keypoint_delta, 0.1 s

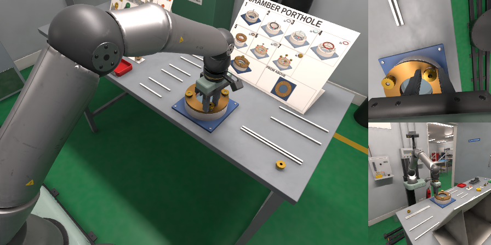R 99 546 545, 1 100 0, -75 0 -66, 34. Base. Camera 621, 2 76 65, 100 -2 0

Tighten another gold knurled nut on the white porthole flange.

R500500500479499515519499486 B500500500
